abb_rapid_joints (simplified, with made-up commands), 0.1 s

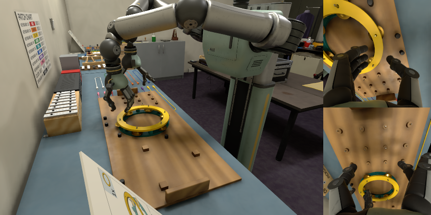R joints 122 35 -121 110 -71 20 -14, 506 -192 937, 0 0 -100, -100 9 0, 100, tips 0 -60 145, 23 100 131, 0 58 147, -23 103 129. L joints 107 -12 -124 50 -74 39 -62, 612 -36 899, -6 3 -100, 83 -55 -7, 44, tips 0 32 145, 23 -30 147, 0 -30 147, -23 -30 147. Torso joints 661. Base. Camera 769 685 1239, -39 -81 -43, -90 44 0
T_ROB_R: MoveAbsJ [122.2,35.1,-120.9,110.1,-70.5,20.3,-13.6], v10, fine, tool0;
T_ROB_R: g_MoveTo 99.8;
T_ROB_R: Set_thumb [0.0,-59.6,145.1];
T_ROB_R: Set_index [23.0,100.4,131.2];
T_ROB_R: Set_middle [0.0,57.9,146.7];
T_ROB_R: Set_ring [-23.0,102.8,128.9];
T_ROB_L: MoveAbsJ [106.8,-12.4,-124.4,50.4,-73.6,38.9,-61.5], v10, fine, tool0;
T_ROB_L: g_MoveTo 44.1;
T_ROB_L: Set_thumb [0.0,31.9,145.1];
T_ROB_L: Set_index [23.0,-29.8,146.9];
T_ROB_L: Set_middle [0.0,-29.9,146.7];
T_ROB_L: Set_ring [-23.0,-29.8,146.8];
Set_torso [661.2];
Set_base [0.0,0.0,0.0];

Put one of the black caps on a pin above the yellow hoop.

T_ROB_R: g_MoveTo 100.6;
T_ROB_R: Set_thumb [0.0,-60.0,145.1];
T_ROB_R: Set_index [23.0,103.4,128.2];
T_ROB_R: Set_middle [0.0,58.3,146.7];
T_ROB_R: Set_ring [-23.0,102.7,129.0];
T_ROB_L: MoveAbsJ [107.0,-12.4,-124.9,50.4,-73.3,39.3,-62.7], v20, fine, tool0;
T_ROB_L: g_MoveTo 43.9;
T_ROB_L: Set_thumb [0.0,32.0,145.3];
T_ROB_L: Set_index [23.0,-30.2,146.4];
T_ROB_L: Set_middle [0.0,-29.5,146.6];
T_ROB_L: Set_ring [-23.0,-29.5,146.7];
